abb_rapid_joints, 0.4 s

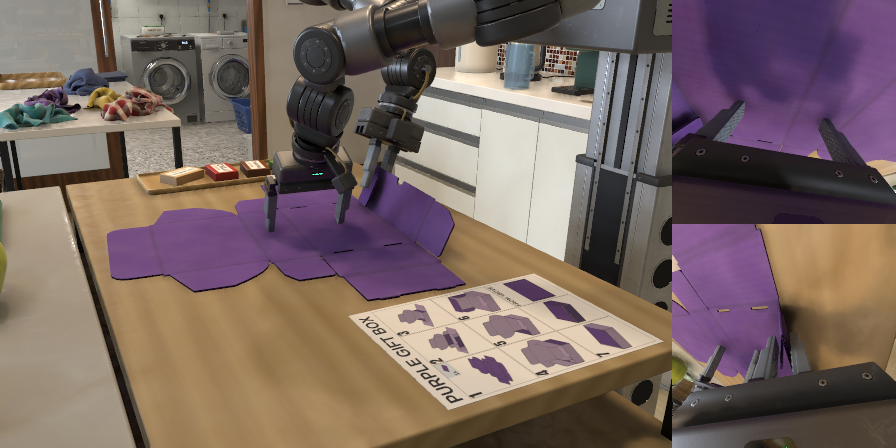R joints 83 10 -116 118 -65 -43 106, 440 -61 43, 39 16 -91, -92 7 -39, 17. L joints 75 5 -99 57 -57 9 48, 590 -3 17, -3 -38 -92, 100 -7 0, 105. Torso joints 834. Base. Camera 939 903 351, -38 -86 -33, -91 41 0
T_ROB_R: MoveAbsJ [83.3,10.4,-115.8,118.4,-65.5,-43.0,106.3], vmax, fine, tool0;
T_ROB_R: g_MoveTo 17.2;
T_ROB_L: MoveAbsJ [75.4,4.8,-98.8,56.7,-57.1,8.5,48.3], vmax, fine, tool0;
T_ROB_L: g_MoveTo 104.7;
Set_torso [833.9];
Set_base [0.0,0.0,0.0];

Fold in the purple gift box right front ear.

T_ROB_R: MoveAbsJ [86.6,14.6,-111.4,118.2,-63.9,-29.7,101.0], vmax, fine, tool0;
T_ROB_R: g_MoveTo 33.5;
T_ROB_L: MoveAbsJ [74.6,3.7,-99.7,54.1,-57.3,9.7,47.7], vmax, fine, tool0;
Set_torso [833.1];
Set_base [0.1,0.0,0.0];
